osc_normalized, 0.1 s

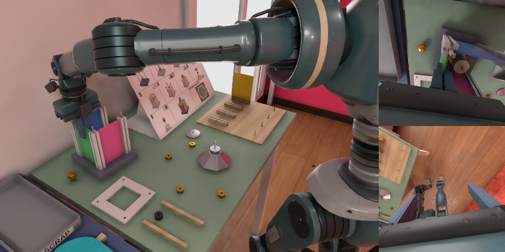R 357 -215 383, 0 0 -100, 0 -100 0, 110. L 276 694 125, -1 0 -100, 68 -74 0, 2. Base. Camera -458 493 614, 82 -12 -55, -15 -99 0

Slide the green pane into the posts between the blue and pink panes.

[0.000, 0.000, 0.000, 0.000, 0.000, 0.000, -1.00, 0.000, 0.000, -0.006, 0.000, 0.000, 0.000, 1.00, 0.000, 0.000, 0.000]
